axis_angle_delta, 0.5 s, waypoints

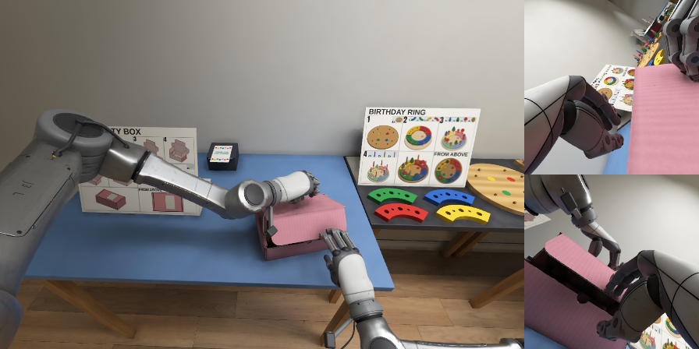R 448 -170 894, 84 14 -53, 52 9 85, 48, tips 13 19 134, 25 83 135, 7 84 135, -11 84 132. L 595 -130 943, 52 -34 -79, -23 83 -51, 13, tips 16 -36 134, 25 -65 135, 7 -66 135, -11 -67 131. Base. Head 0 41. Camera 138 -1 1428, 75 0 -66, 0 -100 0

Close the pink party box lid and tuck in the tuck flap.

right position: 0.1 0.0 0.0; rotation: 0.20 -0.07 0.98 0.1; gripper: 4.8; thumb: 0.0 0.0 0.0; index: 0.0 0.0 0.0; middle: -0.1 -0.1 0.0; ring: 0.0 0.0 0.0
left position: -0.6 -0.6 -1.4; rotation: -0.67 -0.72 0.18 0.2; gripper: 1.6; thumb: 0.0 0.2 0.0; index: 0.0 -0.2 0.0; middle: 0.0 -0.1 0.0; ring: 0.0 0.0 0.0
